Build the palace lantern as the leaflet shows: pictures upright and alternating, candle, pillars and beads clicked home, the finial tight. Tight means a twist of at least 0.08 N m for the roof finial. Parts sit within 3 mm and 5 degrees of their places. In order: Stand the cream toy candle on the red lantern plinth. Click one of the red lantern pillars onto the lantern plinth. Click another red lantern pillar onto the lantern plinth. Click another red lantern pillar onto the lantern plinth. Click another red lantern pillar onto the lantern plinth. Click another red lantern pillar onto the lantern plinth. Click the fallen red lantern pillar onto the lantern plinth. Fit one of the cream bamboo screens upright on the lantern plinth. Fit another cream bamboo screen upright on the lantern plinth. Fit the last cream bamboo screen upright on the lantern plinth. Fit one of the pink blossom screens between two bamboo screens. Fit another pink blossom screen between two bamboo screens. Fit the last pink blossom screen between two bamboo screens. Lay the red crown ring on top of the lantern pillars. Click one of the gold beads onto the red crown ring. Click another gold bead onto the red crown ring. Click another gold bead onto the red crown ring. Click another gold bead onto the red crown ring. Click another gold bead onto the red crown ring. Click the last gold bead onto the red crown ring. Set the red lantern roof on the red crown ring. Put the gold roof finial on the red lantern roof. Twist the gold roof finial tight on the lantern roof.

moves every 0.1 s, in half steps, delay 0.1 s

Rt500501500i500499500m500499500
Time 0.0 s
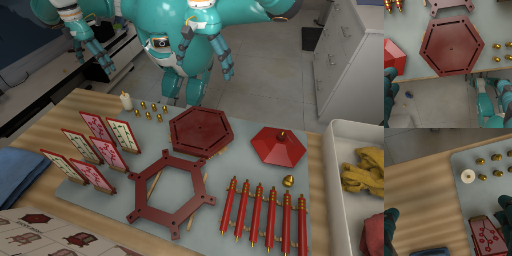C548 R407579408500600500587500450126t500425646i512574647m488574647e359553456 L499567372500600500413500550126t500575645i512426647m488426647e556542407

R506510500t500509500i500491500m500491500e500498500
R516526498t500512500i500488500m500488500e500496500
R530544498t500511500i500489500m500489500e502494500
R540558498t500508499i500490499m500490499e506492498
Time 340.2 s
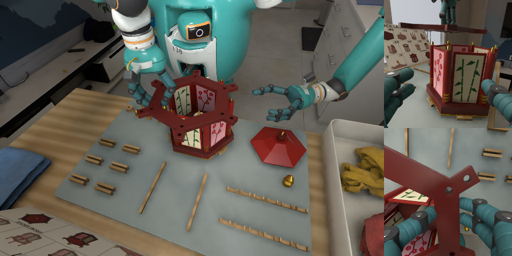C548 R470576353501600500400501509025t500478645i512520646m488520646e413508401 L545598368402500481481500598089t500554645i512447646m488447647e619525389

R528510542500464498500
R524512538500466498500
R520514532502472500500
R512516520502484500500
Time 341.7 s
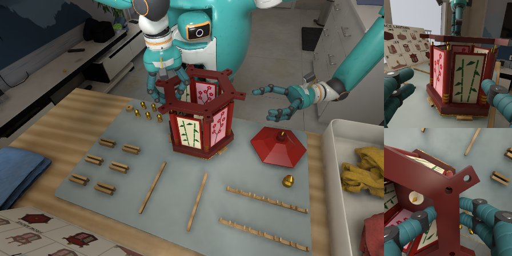C548 R476582362501600501402501481025t500478645i512520646m488520646e413511401 L545598368402500481481500598089t500554645i512447646m488447647e619525389

R500508500
R500506500
R500506500
R500504500
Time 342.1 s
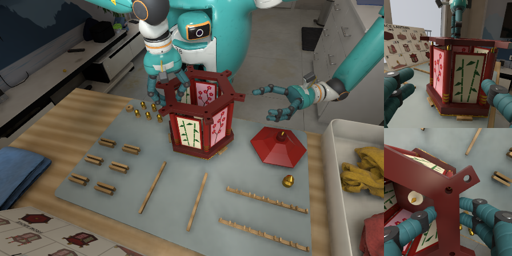C548 R476584362501600502402502481025t500478645i512520646m488520646e412513400 L545598368402500481481500598089t500554645i512447646m488447647e619525389

R500504500
hold
R500502500
R500504500
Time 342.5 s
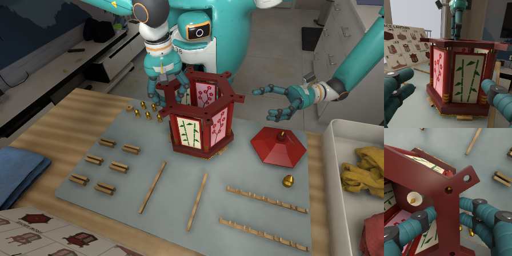C548 R475585362501600502402502481025t500478645i512520646m488520646e412513400 L545598368402500481481500598089t500554645i512447646m488447647e619525389

R500504500
R500504500
R500504500
R500506500
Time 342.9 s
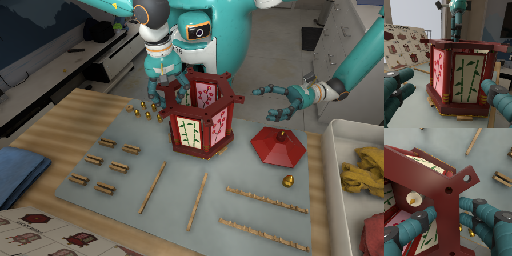C548 R475586362501600502402502481025t500478645i512520646m488520646e412513400 L545598368402500481481500598089t500554645i512447646m488447647e619525389

R500506500e504496500
R500506500
hold
R500504500
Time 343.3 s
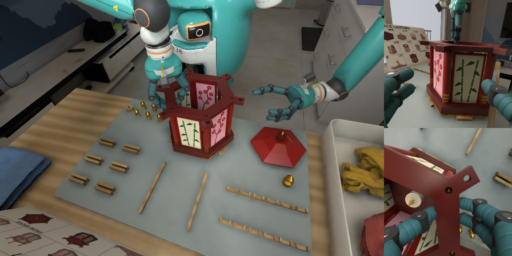C548 R475587362501600502402502481025t500478645i512520646m488520646e413513400 L545598368402500481481500598089t500554645i512447646m488447647e619525389

R500500500
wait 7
R500502500
hold
R500504500
hold
hold
R500506500
hold
R500500500
hold
hold
hold
hold
hold
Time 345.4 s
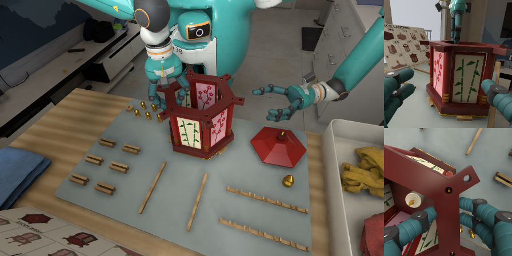C548 R475587362501600502402502481026t500477645i512520646m488520646e413513400 L545598368402500481481500598089t500554645i512447646m488447647e619525389

Rt500523490i500482493m500482493
Rt500510497i500492498m500492498
Rt500499500i500501500m500501500
Rt500498500i500502500m500502500
Rt500497500i500503500m500503500
Rt500497500i500503500m500504500
Ri500503500m500503500
Ri500503500m500503500
hold
Rt500499500i500502500
Rm500501500
R500486500
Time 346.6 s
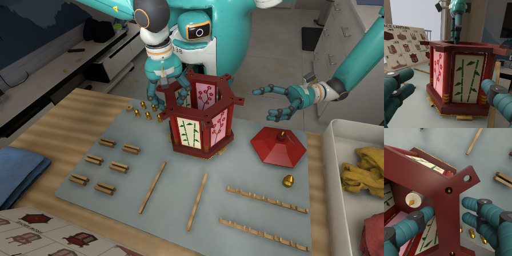C548 R476587362502600502402502481037t500472645i512526647m488526647e413513400 L545598368402500481481500598089t500554645i512447646m488447647e619525389

R500470502
R498458506500494500500
R496458512500488500500
R490472520500478500500
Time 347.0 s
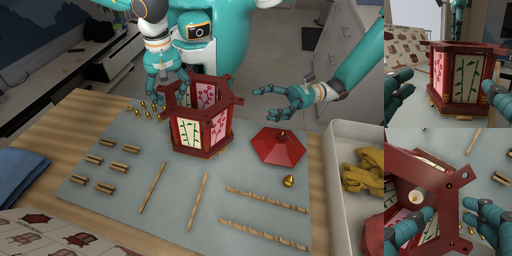C548 R475582362502600502402502479038t500472645i512527647m488527647e412511401 L545598368402500481481500598089t500554645i512447646m488447647e619525389

R486488528500468500500
R484498534500462500500
R484498536500460500500
R484500536500462500500
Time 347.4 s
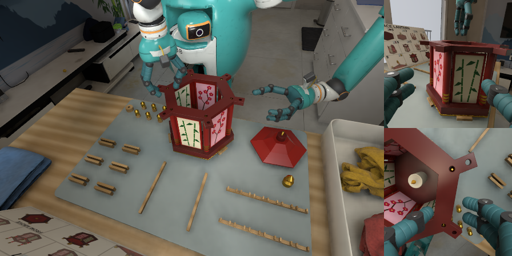C548 R473578368501600502409502459038t500472645i512527647m488527647e408509404 L545598368402500481481500598089t500554645i512447646m488447647e619525389

R482500534500462500500
R482500534500460500500e476494516
R484498536500460500500
R484498538500462500500
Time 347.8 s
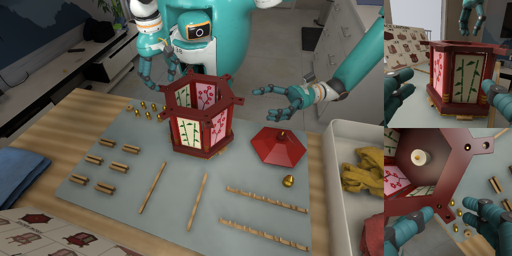C548 R469578376501600501425502434038t500472645i512527647m488527647e402509407 L545598368402500481481500598089t500554645i512447646m488447647e619525389

R484498536500462500500
R484500536500462500500
R484500536500462500500
R482500536500460500500
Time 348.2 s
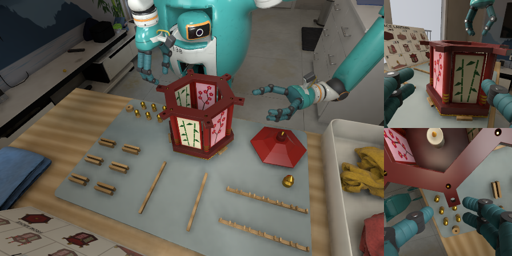C548 R465577385501600501450501413038t500472645i512527647m488527647e395509411 L545598368402500481481500598089t500554645i512447646m488447647e619525389

R484502536500460500500
R484510536500462500500
R482518538500462500500
R482526540502462500500
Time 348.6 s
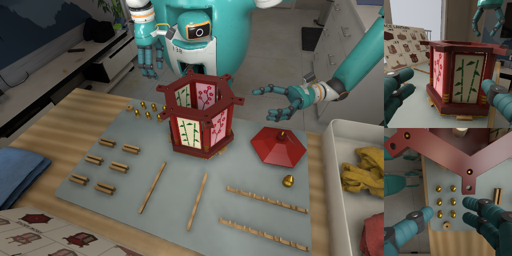C548 R462579393500600500477500403038t500472645i512527647m488527647e390511415 L545598368402500481481500598089t500554645i512447646m488447647e619525389

R482530540500462500500
R482536540500462500500
R482538536500462500500e482516512
R486550526500460500500
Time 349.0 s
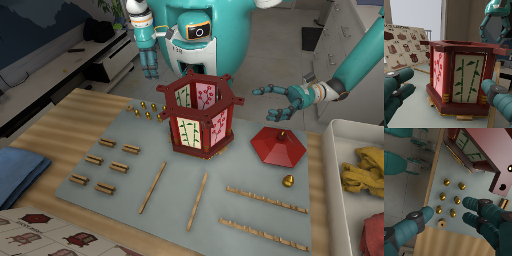C548 R458585400500600500502500400038t500472645i512527647m488527647e386514417 L545598368402500481481500598089t500554645i512447646m488447647e619525389

R494566516500460500500
R500582504500462500500
R504590498500462500500
R508588492500472500500
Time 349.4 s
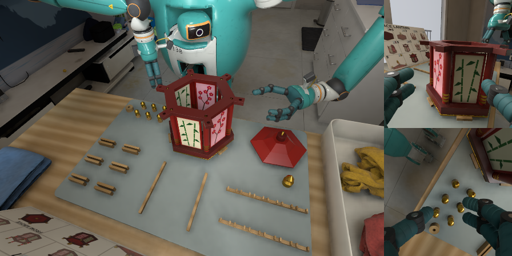C548 R457601404500600500535500406038t500472645i512527647m488527647e385527414 L545598368402500481481500598089t500554645i512447646m488447647e619525389

R514578488498486500500
R514566486
R514554486
R510536490
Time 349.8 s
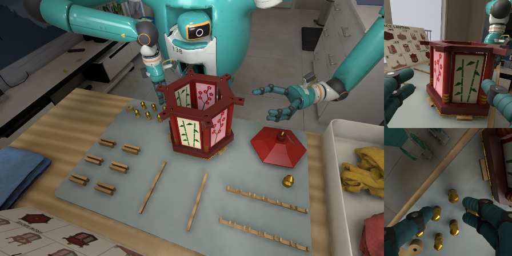C548 R459617401500600500544500410038t500472645i512527647m488527647e389538410 L545598368402500481481500598089t500554645i512447646m488447647e619525389

R504520494e508508494
R502508496
hold
R500500500
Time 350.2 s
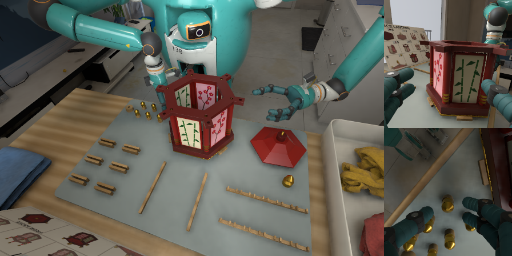C548 R461621400500600500544500410038t500472645i512527647m488527647e390539409 L545598368402500481481500598089t500554645i512447646m488447647e619525389

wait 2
R498504502t500505500i500495500m500495500
R496510504
R496514504i500495500m500495500
R496514502t500504500i500495500m500495500
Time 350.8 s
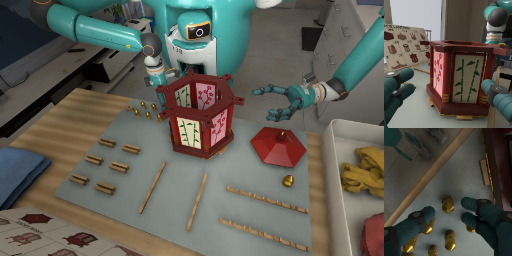C548 R460622400500600500544500410031t500475645i512524647m488524647e390539410 L545598368402500481481500598089t500554645i512447646m488447647e619525389

R498514500t500506499i500495499m500495499
R500512500t500502500i500498500m500498500
R502508500t500507498i500494498m500494498
R500506500t500499500i500500501m500500501
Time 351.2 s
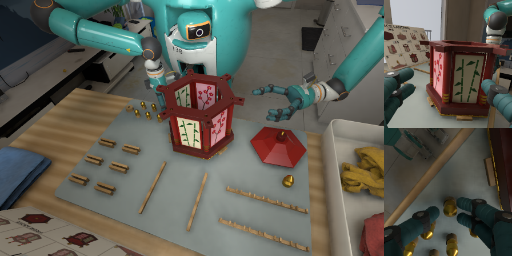C548 R460625401500600500544500410021t500480645i512519646m488519646e390542410 L545598368402500481481500598089t500554645i512447646m488447647e619525389

Rt500499501i500501501m500501501
Rm500502501
Ri500501500m500501500
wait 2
Rt500505500i500495500m500495500
hold
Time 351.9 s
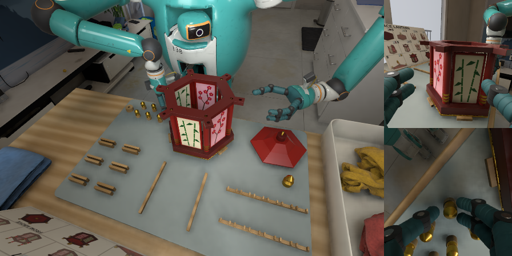C548 R460626401500600500544500410021t500480646i512519647m488519647e390542410 L545598368402500481481500598089t500554645i512447646m488447647e619525389

Rt500505500i500495500m500495500
Rt500505500i500495500m500495500
Rt500505500i500497500m500495500
Rt500500499i500500499m500494500
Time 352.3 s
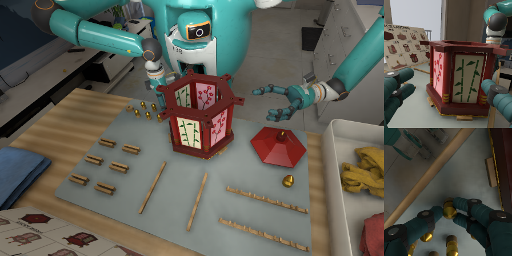C548 R460626401500600500544500410011t500486646i512514647m488513647e390542410 L545598368402500481481500598089t500554645i512447646m488447647e619525389

Rt500504498i500496498m500497499
Rt500511495i500491496m500493496
Rt500514494i500489496m500492495
hold
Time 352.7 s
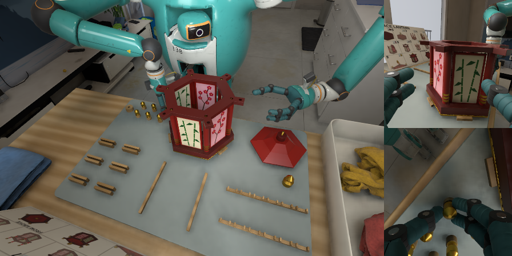C548 R460626401500600500544500410008t500487645i512513646m488511646e390542410 L545598368402500481481500598089t500554645i512447646m488447647e619525389

Rt500512495m500492497
hold
Rm500493498
R500496500
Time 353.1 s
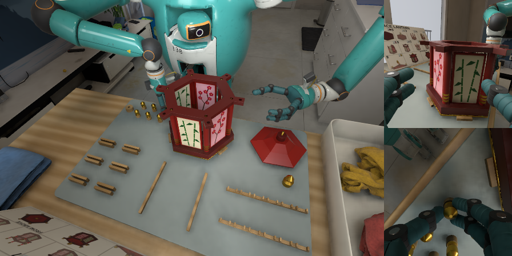C548 R460626401500600500544500410007t500488645i512514646m488510646e390542410 L545598368402500481481500598089t500554645i512447646m488447647e619525389

R500490500
R500480500
R498468502i500488496
R492448508
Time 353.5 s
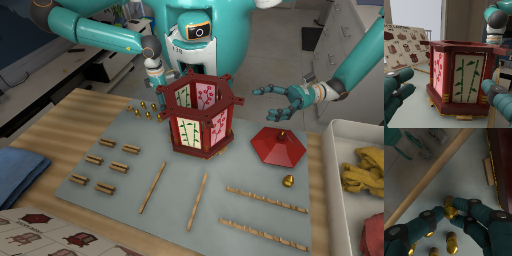C548 R460622401500600500544500410006t500488645i512514647m488509646e389539410 L545598368402500481481500598089t500554645i512447646m488447647e619525389

R484426518
R482408522t500512495i500487495
R488398516t500513494i500486494m500493497e482422526
R494394510t500515493i500485494m500492496
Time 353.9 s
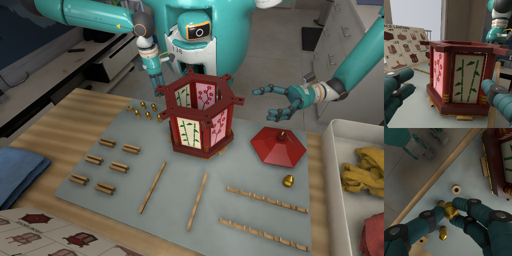C548 R457606404500600499544499410006t500488645i512514647m488509646e385530414 L545598368402500481481500598089t500554645i512447646m488447647e619525389

R496392504t500516493i500484494m500491496
R502398500
R512406494i500484493m500492497
R532422480t500515493i500483493
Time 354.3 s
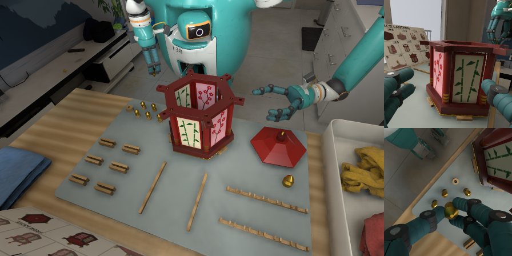C548 R457581405500600499544499410005t500489645i512514647m488508645e384512420 L545598368402500481481500598089t500554645i512447646m488447647e619525388

R558442461500500498500e554464465
R579462449
R587484443
R589496441
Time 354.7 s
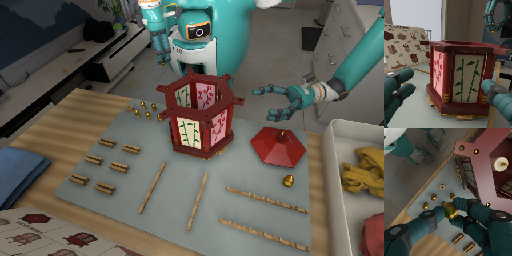C548 R472572395501600500544499410005t500489645i512514647m488508646e399507410 L545598368402500481481500598089t500554645i512447646m488447647e619525389

R589500441
R589502441
R591502441e594502463
R589502441
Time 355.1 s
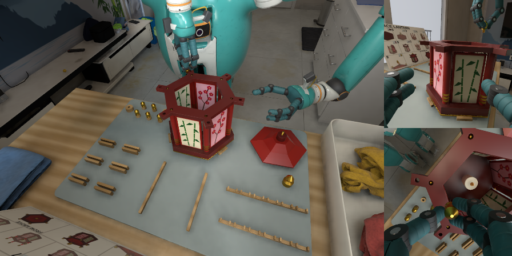C548 R492572382501600500544500410005t500489645i512514647m488508646e419508400 L545598368402500481481500598089t500554645i512447646m488447647e619525389

R591502441
R589502443
R587500443
R585500445e600510497
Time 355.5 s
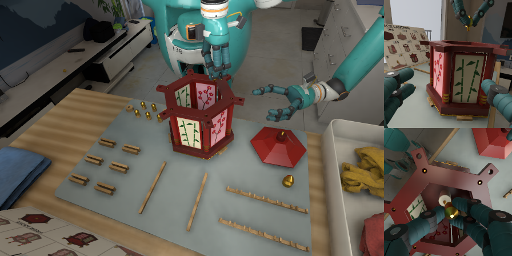C548 R511572370501600500544500410005t500489645i512514647m488508646e441511395 L545598368402500481481500598089t500554645i512447646m488447647e619525389

R579504449
R560512461
R530520478
R510522490
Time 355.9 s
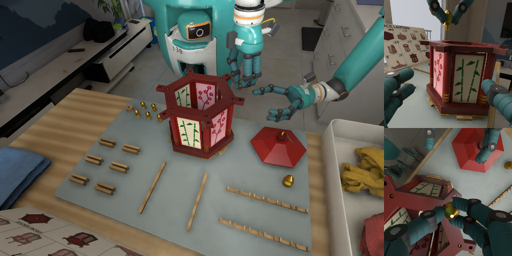C548 R524574362501600500544500410005t500489645i512514647m488508645e456513396 L545598368402500481481500598089t500554645i512447646m488447647e619525389

R500522496
R500518500
R500512500
hold
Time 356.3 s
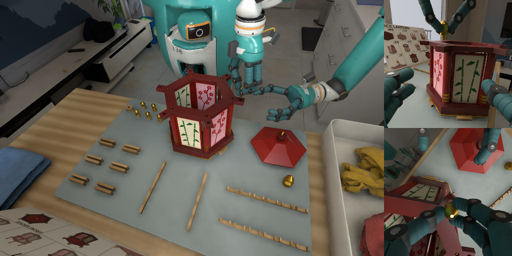C548 R524578362501600499544499410005t500489645i512514647m488508645e457517395 L545598368402500481481500598089t500554645i512447646m488447647e619525389

hold
Ri500482492m500493497
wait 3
R500504500498508496500
R498506500496516492500
